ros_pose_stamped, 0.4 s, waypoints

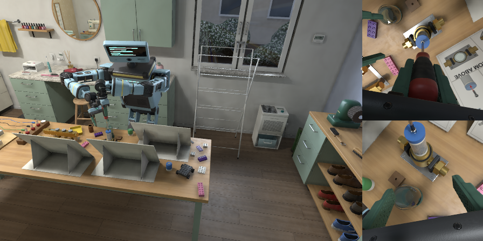R 478 -101 165, 32 47 -82, 82 -57 -1, 90. L 546 -10 295, 1 0 -100, 65 76 1, 29. Base. Camera 1727 797 1057, -84 -18 -52, -23 97 3
right_pose: {position: {x: 0.4779, y: -0.1013, z: 0.1654}, orientation: {x: -0.846, y: -0.440, z: -0.265, w: 0.142}}
right_gripper: {position: 0.0899}
left_pose: {position: {x: 0.5456, y: -0.0100, z: 0.2947}, orientation: {x: 0.349, y: 0.937, z: 0.001, w: 0.005}}
left_gripper: {position: 0.0288}
base: {forward: 0.0000, left: 0.0000, turn_left: 0.000}

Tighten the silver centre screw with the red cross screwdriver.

right_pose: {position: {x: 0.4783, y: -0.1012, z: 0.1654}, orientation: {x: -0.846, y: -0.440, z: -0.264, w: 0.142}}
left_pose: {position: {x: 0.5469, y: -0.0088, z: 0.2967}, orientation: {x: 0.346, y: 0.938, z: 0.000, w: 0.002}}
left_gripper: {position: 0.0000}
base: {forward: 0.0002, left: -0.0004, turn_left: 0.000}
